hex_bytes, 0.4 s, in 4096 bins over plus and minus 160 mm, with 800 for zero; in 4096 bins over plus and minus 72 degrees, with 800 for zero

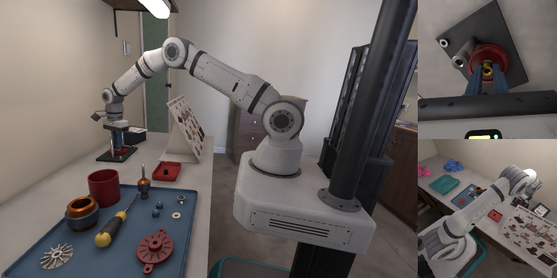R -406 333 850, 0 100 0, -90 0 43, 17. Base. Camera 1164, 2 31 95, 100 -6 0

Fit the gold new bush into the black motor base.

801801839800800800FEF800800800
